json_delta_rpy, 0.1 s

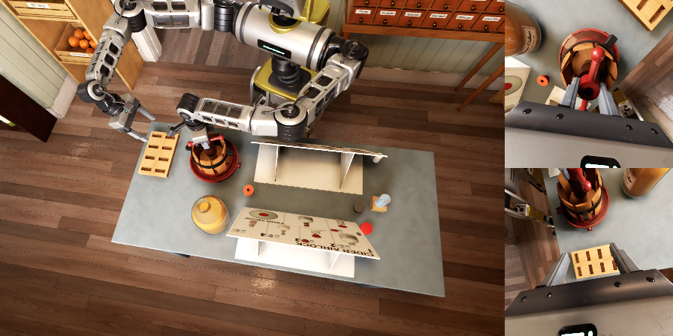R 486 -291 1084, -16 41 -90, 94 35 0, 76. L 418 -108 1037, 0 0 -100, -75 -66 0, 34. Base. Camera 717 320 1922, -30 -24 -92, -50 87 -7

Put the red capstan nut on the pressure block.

{"left": {"position": {"x": 0.0, "y": 0.0, "z": -0.5}, "rotation": {"roll": 0.0, "pitch": 0.0, "yaw": -0.2}, "grip": 0.44}}
